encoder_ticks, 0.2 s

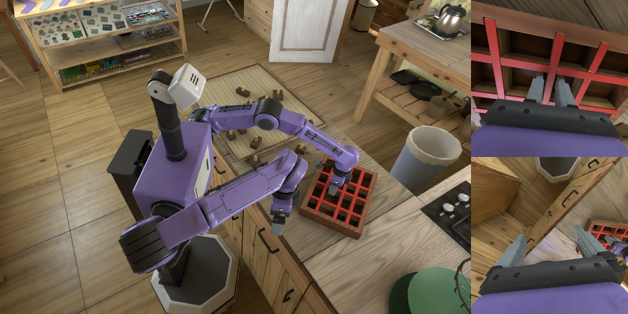R joints 170 31 41 106 4 -107 77, 392 -160 336, 0 0 -100, 0 100 0, 94. L joints 120 -10 -2 60 28 -71 4, 634 172 46, -1 0 -100, 33 94 0, 26. Torso joints 760. Base. Camera 344 -596 1067, -11 65 -75, 99 16 0
3981,2402,2518,3251,2095,833,2926,94,3412,1932,2022,2729,2367,1240,2090,26,760,0,0,2048

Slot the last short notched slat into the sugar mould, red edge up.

3981,2402,2518,3251,2094,833,2925,94,3410,1932,2022,2727,2367,1240,2091,30,760,0,0,2048
